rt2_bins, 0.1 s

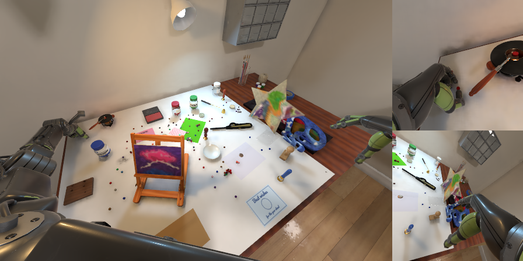R 420 -405 268, 18 2 -98, 97 18 18, 96, tips 15 -12 123, 21 106 124, 4 106 125, -13 107 122, -28 104 102. L 475 740 -4, 17 -10 -98, -48 -88 0, 8, tips 18 -30 107, 18 -64 108, 7 -43 74, -10 -40 66, -21 -39 59. Base. Head 10 48. Camera 98 14 592, 66 12 -74, 17 -98 0

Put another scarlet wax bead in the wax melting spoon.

0 128 128 128 128 128 128 0 128 128 128 128 128 128 128 128 128 128 128 128 128 128 128 128 128 128 128 128 128 235 128 126 128 128 130 129 128 128 128 128 128 128 128 128 128 128 128 128 128 128
